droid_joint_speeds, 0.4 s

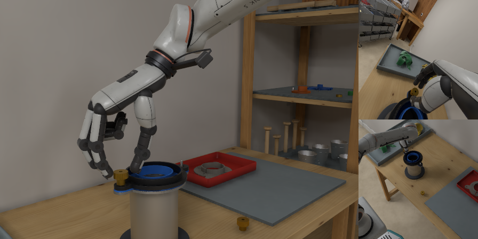R joints -10 13 101 26 62 -101, 593 231 196, 3 3 -100, 32 95 4, 34, tips 21 39 177, 34 94 178, 9 95 178, -14 57 94, -30 55 85. Torso joints 505. Base. Camera 27 574 404, 74 -64 -18, -65 -76 0

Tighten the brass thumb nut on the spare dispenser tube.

[-0.02, 0.67, -0.91, -0.79, 1.50, -1.58, 0.80, 0.000, 0.013, 0.002, 0.000, -0.017, 0.001, 0.000, -0.012, 0.000, 0.000, 0.000, 0.000, 0.000, 0.000, 0.000, 0.000, 0.000, 0.000, 0.000]
